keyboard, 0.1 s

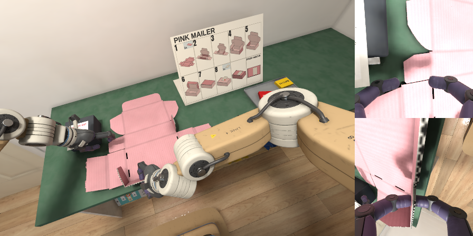R -162 559 131, -57 80 20, 30 42 -85, 0, tips 0 -9 130, 0 4 131. L -322 552 270, 26 92 29, 90 -34 29, 42, tips 0 30 131, 0 -29 131. Base. Camera 610, -6 83 56, 100 7 0

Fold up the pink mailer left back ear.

R> d1 r8 s3 L> f11 z7
